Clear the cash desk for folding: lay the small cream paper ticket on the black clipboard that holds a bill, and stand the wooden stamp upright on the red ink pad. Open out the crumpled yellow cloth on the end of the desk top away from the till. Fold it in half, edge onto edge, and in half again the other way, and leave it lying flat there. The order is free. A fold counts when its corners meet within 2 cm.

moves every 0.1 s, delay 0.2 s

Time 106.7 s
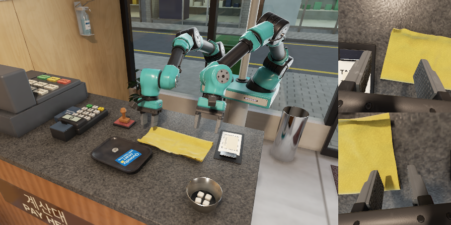C530 R476633452493596474411505545039 L534617419479588456410500544071

R498506492 L552489505507523490500
R498506494500501500500 L553490505508524490500
R499506496 L554489505508525489500
R500505496500501500500 L555489505508525489500
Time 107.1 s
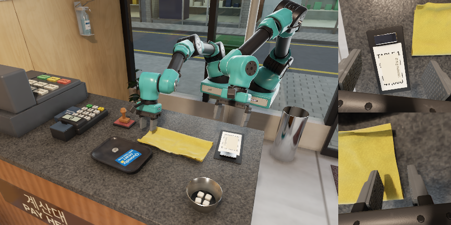C530 R475636449492597475412505548039 L555610421479593468425506566094

R500504498 L555489505508525489500
R500504499 L555489505508525489500
R499504500 L554489505508525489500
R500504500 L553490504507524489500
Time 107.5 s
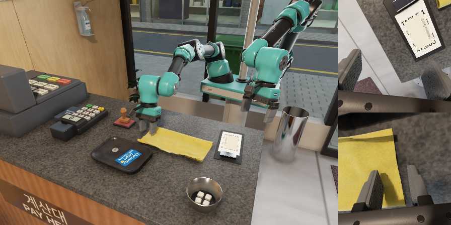C530 R475638447492597475413505549039 L579605423486598486456507589094

L541492503506519492500
R500501500 L528494502504513494500
L514497501502506496500
hold
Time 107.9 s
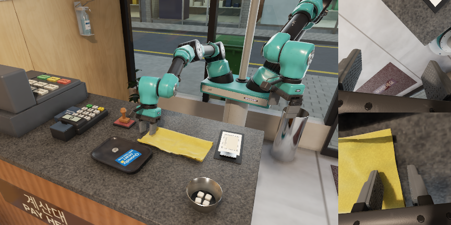C530 R475639447492597475413505549039 L601601425497600498488502599094

hold
hold
R500501500
R500503499
R500504499
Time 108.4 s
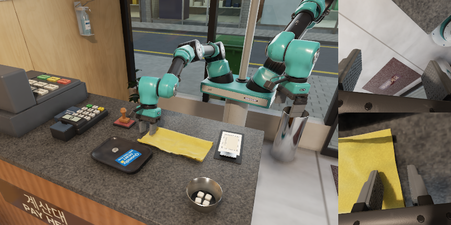C530 R475640447492597475413505549039 L604600425500600500494500600094

R500504499
R500503499
R500504499
R502504498500500500461
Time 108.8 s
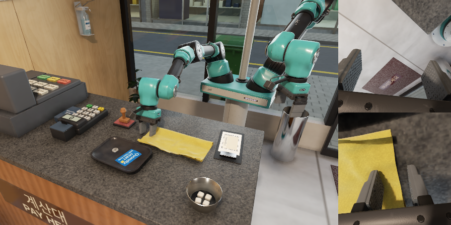C530 R475641447492597475413505549039 L604600425500600500494500600094

R506504496
R510504493
R512503493
R509503495
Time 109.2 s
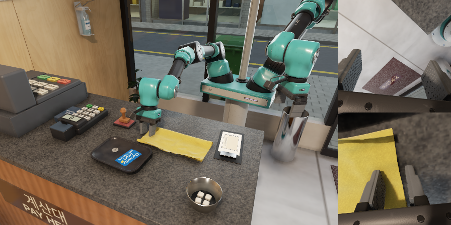C530 R475641447492597476413505549028 L604600425500600500494500600094

hold
R502504499
hold
hold
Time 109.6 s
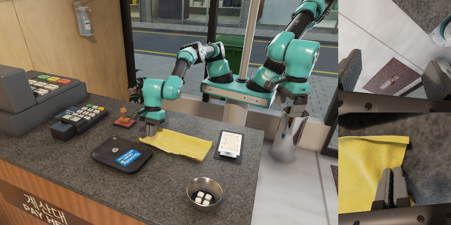C530 R479641444492597475413505549003 L604600425500600500494500600094

hold
L491504499500502500460
R500504500 L480509498500505500460
L466515497500507500460
L456519497499509501460
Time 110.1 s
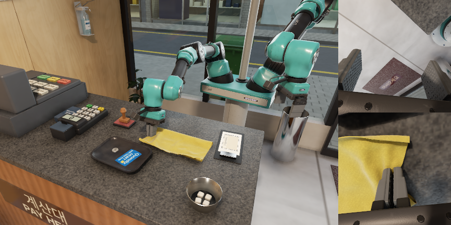C530 R479641444492597475413505549003 L603601425500600500495500600091

L449522497499510501460
R500504500 L450521496499510500460
L448522496499511500460
L449522496498511501460
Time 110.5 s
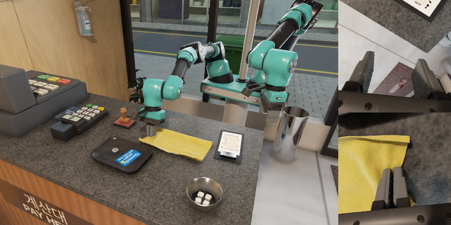C530 R479641444492597475413505549003 L588607424500600499506501600060

L450522497498510501463
L449522497499510500500
L448522497499510500500
L451521496499510501500
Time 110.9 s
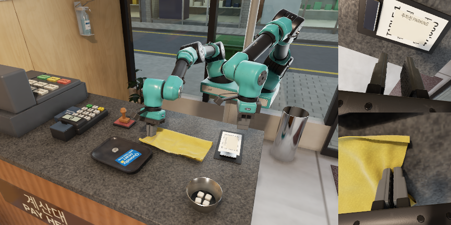C530 R479641444492597475413505549003 L566617423499600498522502598024

L455523497499510501500
L462524498499508501500
L470523500499507501500
L478523500499506500500
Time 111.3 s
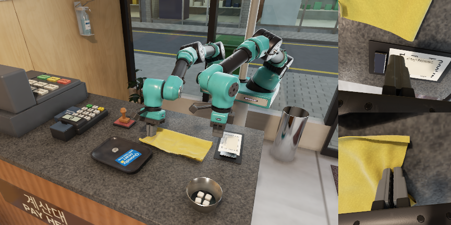C530 R479641444492597475413505549003 L542627421498600497538504592000

L487520500499504500500
L492518500500503500500
L497512499
L499509500
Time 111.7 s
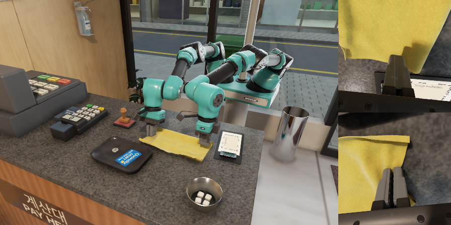C530 R479641444492597475413505549003 L531637422498600496546505589000

hold
hold
hold
hold
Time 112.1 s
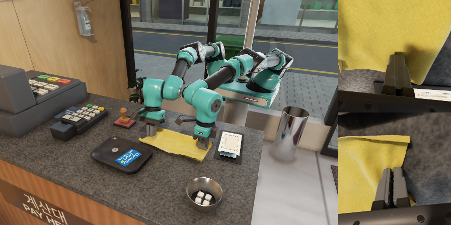C530 R479641444492597475413505549003 L531641422498600496547504588000

L500501500
hold
L500501500
L500502501
L501502502
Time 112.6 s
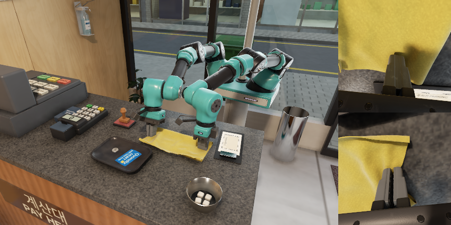C530 R479641444492597475413505549003 L531641422498600496547505588000

L502501504
L502501504
L502501504
L503501504
